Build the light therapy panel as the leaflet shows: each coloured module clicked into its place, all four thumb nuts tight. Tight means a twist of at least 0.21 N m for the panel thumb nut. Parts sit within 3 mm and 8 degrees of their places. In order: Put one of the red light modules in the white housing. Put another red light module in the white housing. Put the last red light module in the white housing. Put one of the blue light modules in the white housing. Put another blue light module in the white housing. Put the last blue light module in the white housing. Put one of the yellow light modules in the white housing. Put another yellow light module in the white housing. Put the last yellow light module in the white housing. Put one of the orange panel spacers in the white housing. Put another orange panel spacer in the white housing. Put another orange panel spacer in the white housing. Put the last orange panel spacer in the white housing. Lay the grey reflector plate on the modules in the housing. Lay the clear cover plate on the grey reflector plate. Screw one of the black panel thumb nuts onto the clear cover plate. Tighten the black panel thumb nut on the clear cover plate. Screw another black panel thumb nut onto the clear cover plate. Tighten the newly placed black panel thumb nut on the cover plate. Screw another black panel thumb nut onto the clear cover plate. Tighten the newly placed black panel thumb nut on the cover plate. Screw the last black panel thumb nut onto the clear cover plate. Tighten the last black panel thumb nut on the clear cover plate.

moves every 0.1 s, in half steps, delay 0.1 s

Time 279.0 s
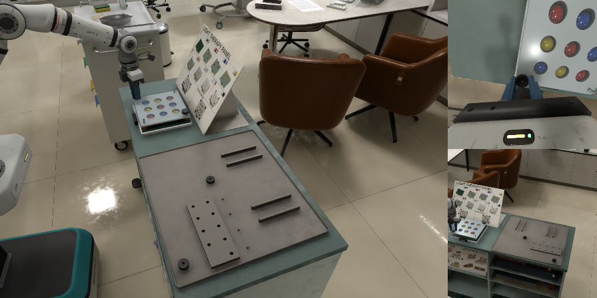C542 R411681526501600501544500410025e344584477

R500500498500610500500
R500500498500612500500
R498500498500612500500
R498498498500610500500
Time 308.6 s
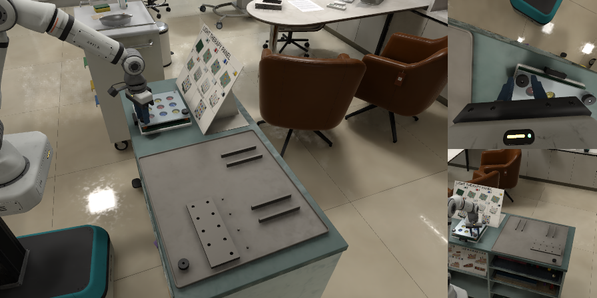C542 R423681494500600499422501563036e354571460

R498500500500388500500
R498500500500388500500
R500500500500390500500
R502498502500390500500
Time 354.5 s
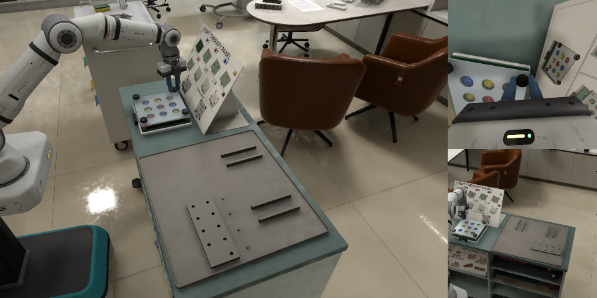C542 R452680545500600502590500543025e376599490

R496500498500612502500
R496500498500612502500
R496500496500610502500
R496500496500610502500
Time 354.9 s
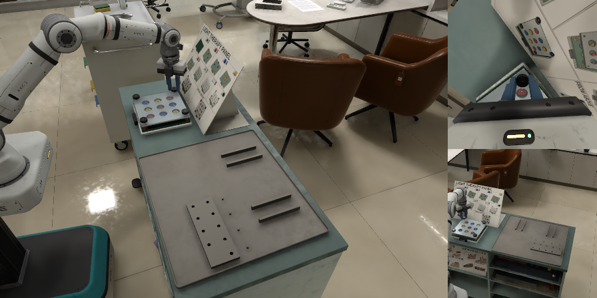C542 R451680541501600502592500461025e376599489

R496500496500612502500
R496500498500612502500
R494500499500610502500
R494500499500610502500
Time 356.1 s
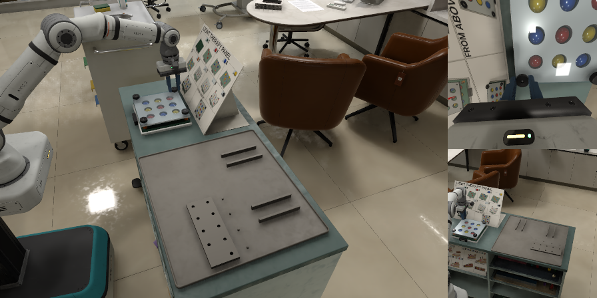C542 R444681545501600498403500477025e376599490

R498500500500610500500
R498500500500612500500
R498500500500604500500
R498500500500564500500
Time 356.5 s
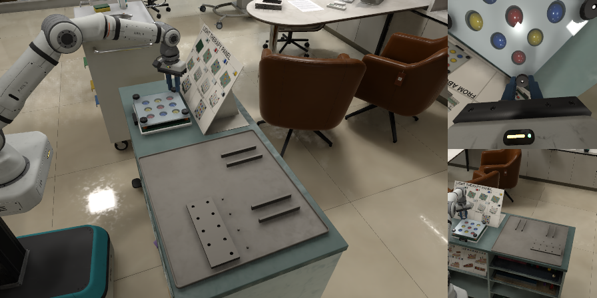C542 R445681547499600498412500548025e376599490

R498500500500522500500
R498500500500504500500
hold
R498500500500500500514
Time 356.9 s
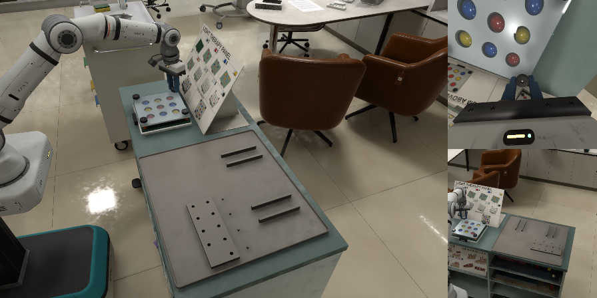C542 R446681548499600498423500564025e376600490

R498500500500500500511
hold
hold
R500498500500492500500
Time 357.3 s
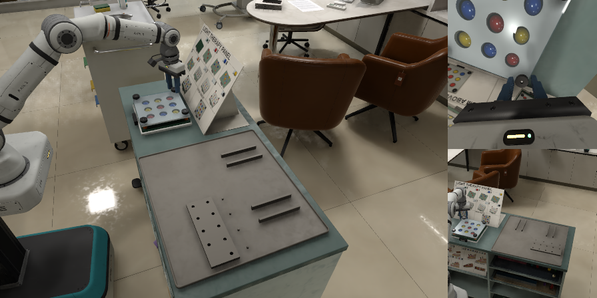C542 R445681548499600498423500564036e376600490

R500498500500452500500
R500498500500412500500
R500500500500392500500
R500500500500388500500
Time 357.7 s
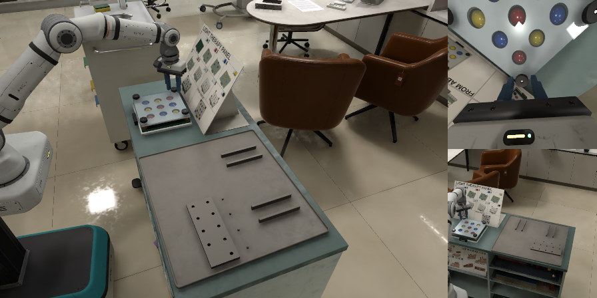C542 R444681547500600498403500524036e376599490

R500500500500390500500
R500498502500390500500
R502498500500388500500
R500500500500388502500
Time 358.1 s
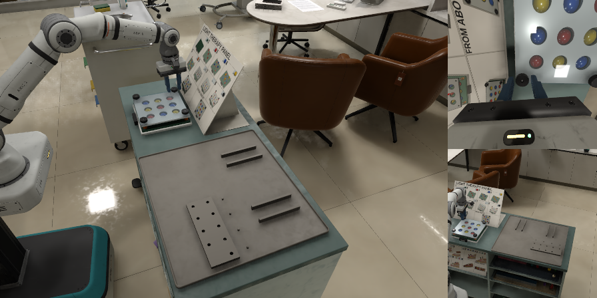C542 R444681543502600499424501435036e375599490

R500500500500390502500
R500500500500390500500
R498500498500390500500
R498498498500388500500
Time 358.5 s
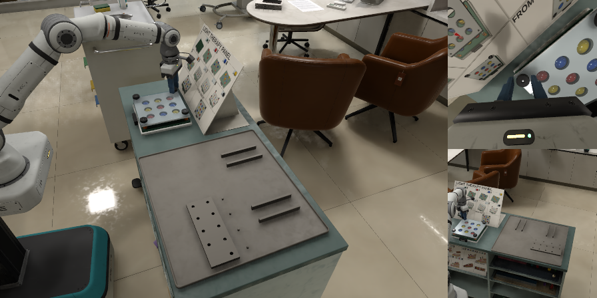C542 R446681541502600500486500401036e376599490

R500498500500388500500
R500500500500390500500
R500500500500390500500
R498500500500388500500
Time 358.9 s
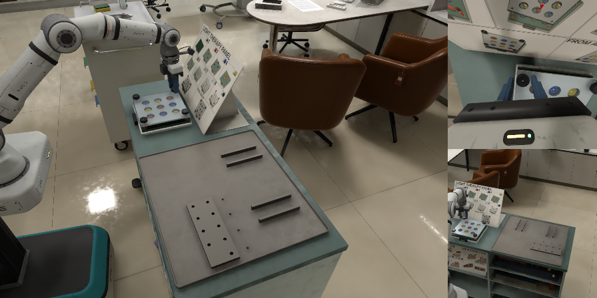C542 R449681540501600501564500423036e376599490

R498500500500388500500
R500500500500390500500
R500500500500390500500
R500500500500388500500
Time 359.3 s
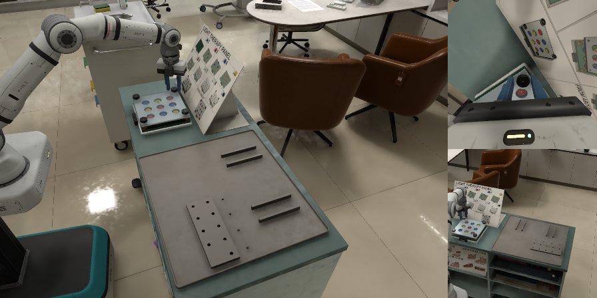C542 R451681543500600502600500496036e376599490

R498498500500388500500
R500498498500390500500
R500498498500390500500
R500500498500388500500
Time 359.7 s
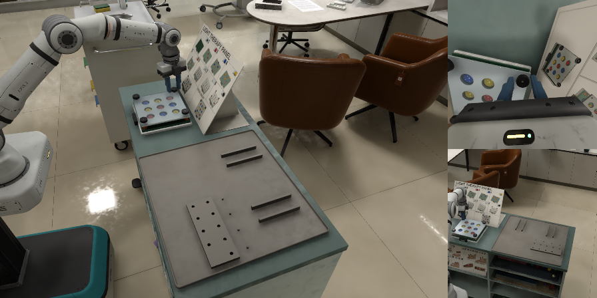C542 R451680546498600501570501572036e376600490

R500500500500388500500
R500500500500398500500
R500498500502436500500
hold
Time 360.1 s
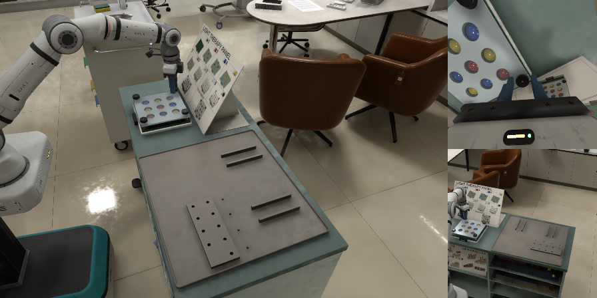C542 R449681548498600499500501600036e376600490

R500498498500496498500
R500500500
hold
R500500500500502500464
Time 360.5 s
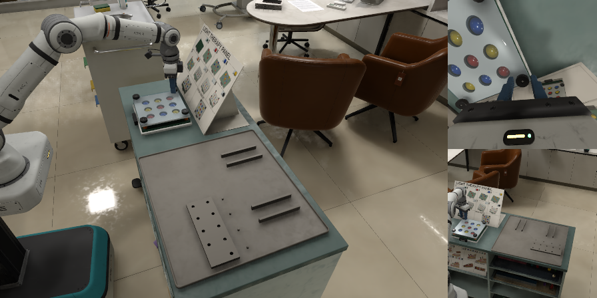C542 R449680548499600499495501600036e376599490

hold
hold
hold
hold
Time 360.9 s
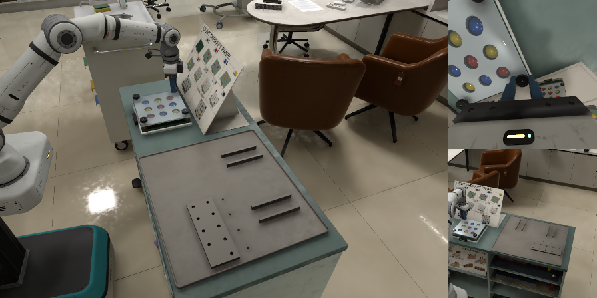C542 R449680548499600499496500600026e376599490

hold
R500500500500508500500
R500500500500546500500
R500500500500588500500
R500500500500606500500
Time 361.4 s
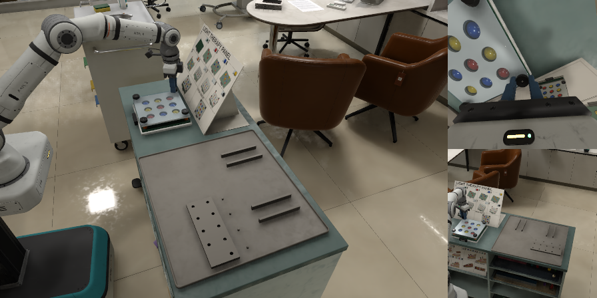C542 R449680548499600500510501599026e376600490

R500500500500610500500
R500500500500612500500
R500500500500612500500
R498500500500610500500
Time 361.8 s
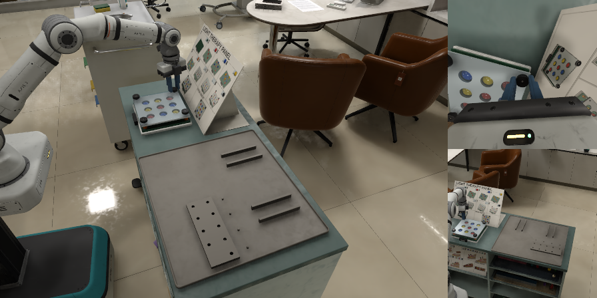C542 R452680545499600501586500552026e376600490

R498500500500610500500
R498500500500612500500
R498500500500612500500
R498500500500612500500
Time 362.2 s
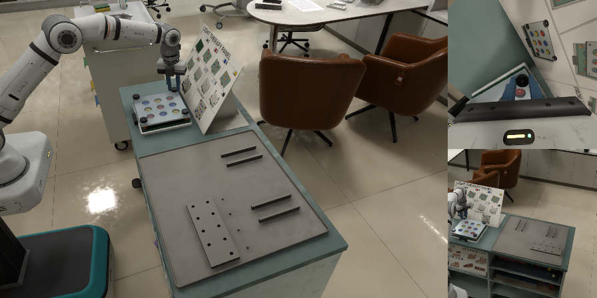C542 R451681542500600501598500481025e376600490

R498500500502610502500
R498500500502610500500
R498500500502612500500
R498500500500612502500
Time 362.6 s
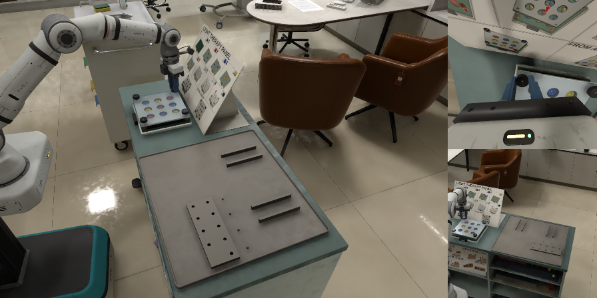C542 R449681540502600501552500415025e376599490

R498500500502610502500
R500502500502610500500
R500502500500612500500
R500502500500612500500
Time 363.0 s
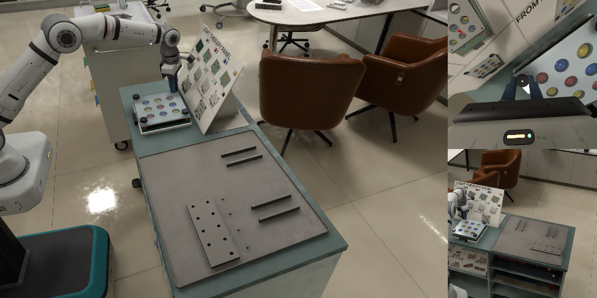C542 R445681541502600500472500404025e376599490

R500502500500612500500
R500502500500612500500
R498502500500610500500
R498500500500610500500
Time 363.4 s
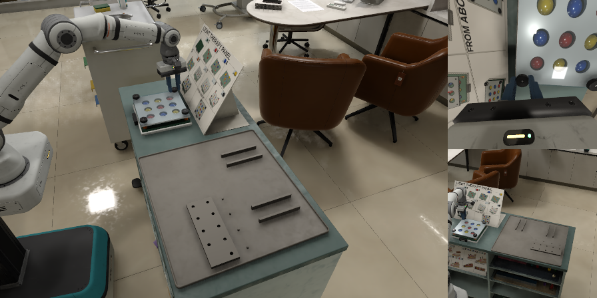C542 R444681544501600499409500458025e376599490

R498500500500612500500
R500500500500612500500
R500500502500604500500
R500500502500564500500
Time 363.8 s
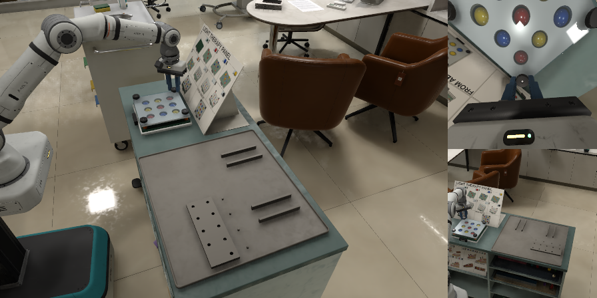C542 R445681547499600499408500539025e376600490

R500500502500522500500
hold
hold
R500500502500500498514
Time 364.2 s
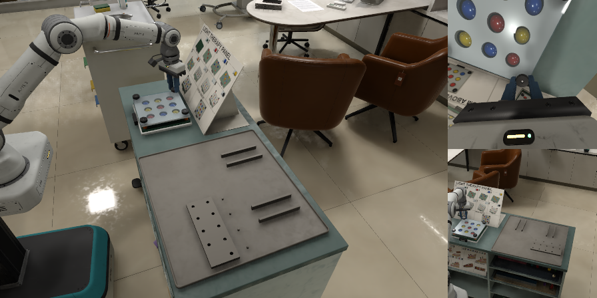C542 R446681548499600499423500564025e376600490

R500500502500500498511
hold
hold
R500498498500492500500
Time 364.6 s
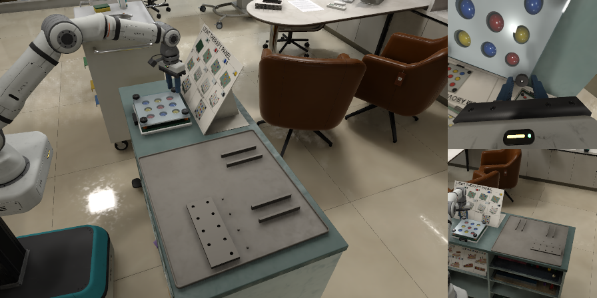C542 R446681548500600499423500564036e376600490

R500498500500456500500
R502500500500416500500
R500500500500398500500
R500500500500396500500
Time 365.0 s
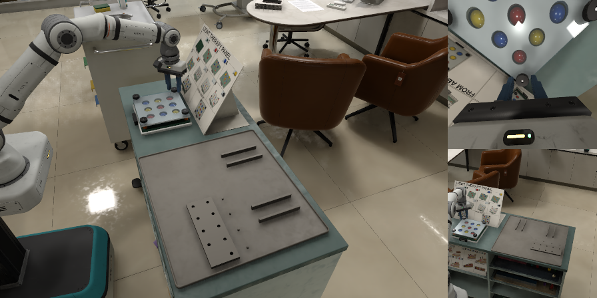C542 R445681547500600499404500526036e376600490

R498498500500396500500
R500500500500396500500
R500500500500396500500
R500500500500396500500
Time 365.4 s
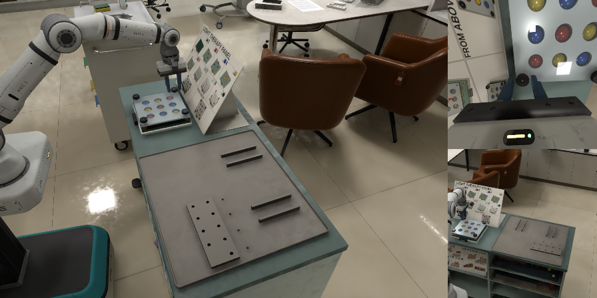C542 R444681543501600499418501442036e376599490

R500500500500396500500
R500500498500396500500
R500500498500396500500
R500498500500396500500
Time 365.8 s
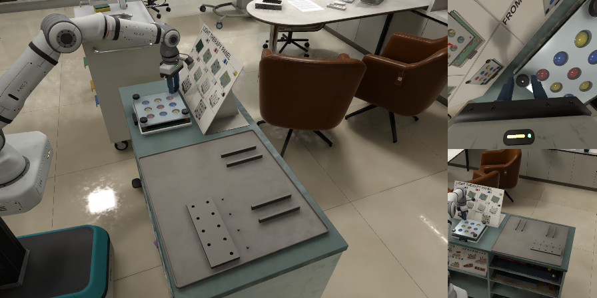C542 R446681541502600500483501401036e376599489

R500498500500396500500
R498500498500396500500
R498500498500396500500
R500498500500396500500
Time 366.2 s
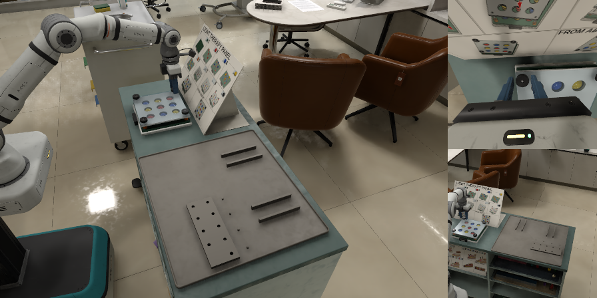C542 R448681540501600501550501413036e376599489

R500500500498396500500
R500502500500396500500
R500500500500396500500
R500498500500404500500
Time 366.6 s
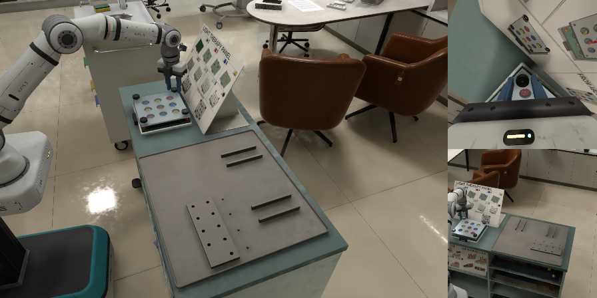C542 R451681542500600502596501474036e376600490

R500500500500440500500
R500500500
hold
R500498500500500498500
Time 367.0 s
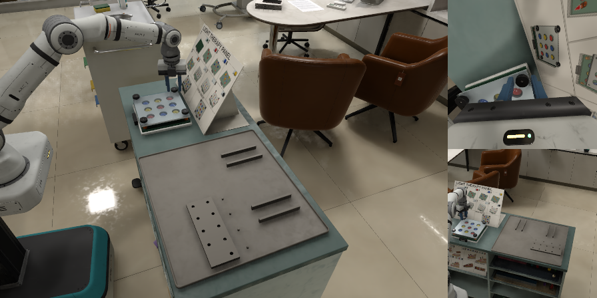C542 R452681543499600501600501510036e376600490

hold
R498500500500500500500
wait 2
R500498500500500500464
hold
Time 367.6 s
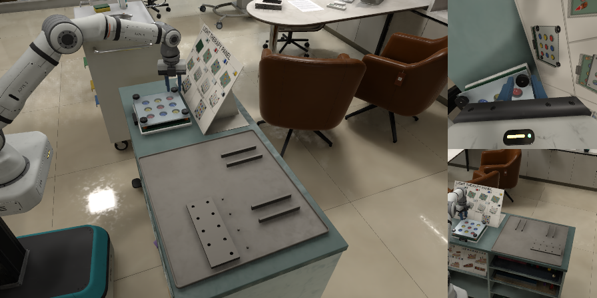C542 R452681543500600501600500510036e376600490

hold
hold
hold
hold
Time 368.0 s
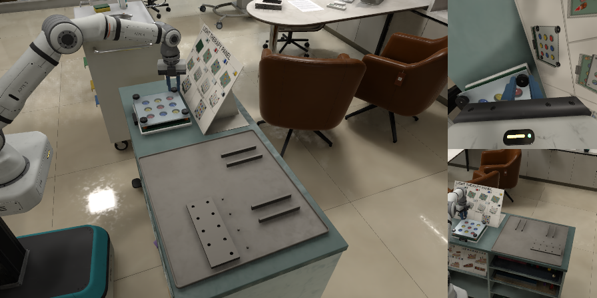C542 R452681543500600501599500510026e376600490

R500500500500524500500
R498500500500564500500
R498500500500592500500
R498500500500602500500
